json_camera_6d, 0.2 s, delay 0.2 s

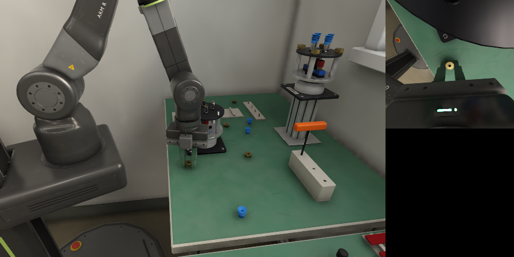R -13 99 660, 0 86 51, 99 7 -12, 20. Base. Camera 1259, -1 -86 -51
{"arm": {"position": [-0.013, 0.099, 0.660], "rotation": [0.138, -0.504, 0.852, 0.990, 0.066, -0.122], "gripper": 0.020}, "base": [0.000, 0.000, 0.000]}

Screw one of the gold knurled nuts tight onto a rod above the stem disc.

{"arm": {"position": [-0.012, 0.040, 0.628], "rotation": [0.064, -0.508, 0.859, 0.998, 0.029, -0.057], "gripper": 0.000}, "base": [0.000, 0.000, 0.000]}
